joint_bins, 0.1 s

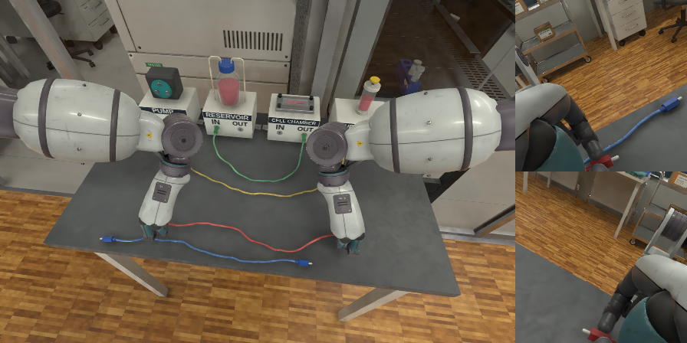R joints 106 38 -118 114 -73 88 69, 438 -176 29, 3 -20 -98, -99 -12 0, 0, tips 24 43 133, 27 70 136, 9 56 79. L joints 104 54 -116 118 -79 91 64, 418 285 30, 3 18 -98, 100 -5 2, 0, tips 25 -45 133, 27 -70 136, 9 -56 80. Torso joints 514. Base. Head 7 53. Camera 165 9 628, 60 7 -80, 12 -99 0

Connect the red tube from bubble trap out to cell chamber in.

129 128 128 127 126 131 122 0 128 128 128 128 128 128 128 128 128 128 124 129 128 127 129 124 0 128 128 128 128 128 128 128 128 128 128 128 128 128 128 128
